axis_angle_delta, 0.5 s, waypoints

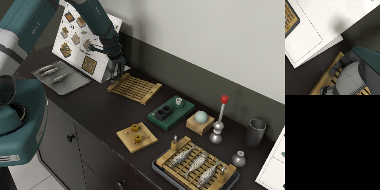R 389 454 885, -17 -22 -96, 58 76 -27, 19, tips 15 23 125, 15 71 125, 6 43 74. Base. Camera 343 -625 1597, 12 79 -60, 99 -15 1

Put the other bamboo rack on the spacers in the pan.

position: -0.8 -0.9 -0.1; rotation: 0.78 0.60 0.17 0.1; gripper: 1.9; thumb: 0.0 0.0 0.0; index: 0.0 -0.1 0.0; middle: 0.0 0.0 0.0
base: 0.0 0.0 0.0
